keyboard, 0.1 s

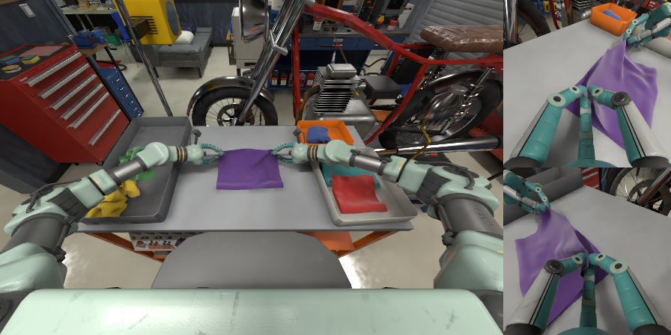R 105 541 499, -79 45 42, 62 59 52, 1, tips 0 -8 148, 7 6 148, -4 7 148. L -137 541 496, 78 45 44, 63 -59 -51, 0, tips 0 9 148, 7 -5 148, -4 -6 147. Base. Head 0 52. Camera 1487, 0 79 61, 100 0 0

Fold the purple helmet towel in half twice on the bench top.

R> z12 L> f1 w2 z12
